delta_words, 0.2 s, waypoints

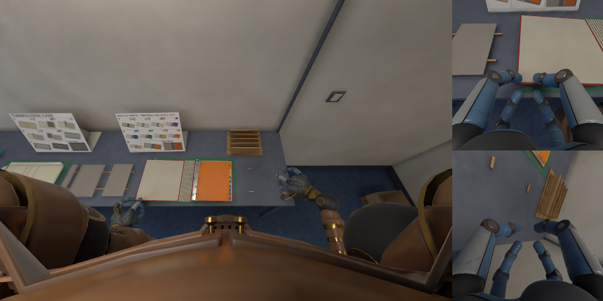R 328 844 305, -29 70 65, 44 -50 74, 44, tips 0 -32 179, 32 0 179, 0 32 179, -32 0 179. L -554 982 187, 0 62 79, 71 -55 43, 40, tips 0 30 179, 29 0 179, 0 -30 179, -30 0 179. Base. Head 0 60. Camera 1011, 0 87 50, 100 0 0

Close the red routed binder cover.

R right 0 open 1i500500499m500500500r500500499 L down 5 away 10 tipaway 0 close 1t500500500i499500500m500501500r501500500 B500500500
